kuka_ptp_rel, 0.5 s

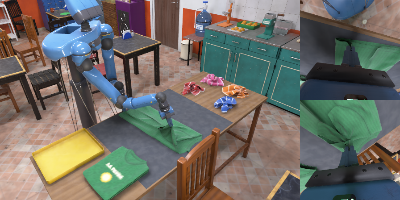R joints 8 38 77 0 -97 55, 701 -306 947, 31 -4 -95, 85 46 26, 4. L joints -58 -4 121 -3 -110 22, 274 -66 850, 12 -8 -99, 56 83 0, 3. Torso joints 657. Base. Camera 842 -1529 1981, -19 81 -56, 98 20 -3

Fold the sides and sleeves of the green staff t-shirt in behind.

R: PTP_REL {A1 0.05, A2 0.06, A3 -0.18, A4 0.00, A5 0.11, A6 -0.05}
R: GRIP(5.5)
L: GRIP(0.0)
SET_base({forward -0.2, left -0.3, turn_left 0.00})
